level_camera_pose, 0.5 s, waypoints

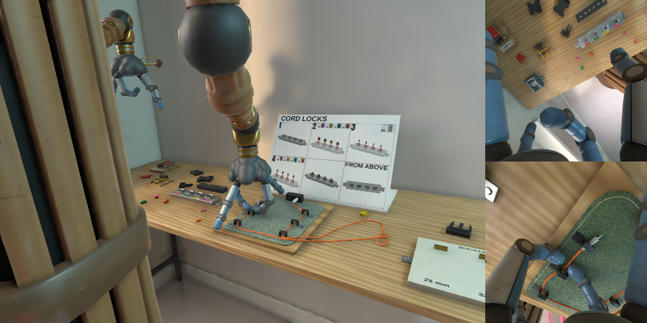R 0 404 858, 1 100 1, 73 0 -69, 16, tips 0 -18 163, 146 0 157, 0 18 163, -146 0 158. L -400 75 1119, 0 100 0, 93 0 -36, 195, tips 0 110 179, 144 0 159, 0 -110 179, 26 0 114. Base. Camera 419, -2 27 96, 100 8 0
R500601465501600501573500431016t500500500i500500500m500500500r500500500 L400519530500600500593500464195t500500500i500500500m500500500r500500500 B500500500

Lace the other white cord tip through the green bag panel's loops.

R501601464502600501574499433016i499500500 Li502500499
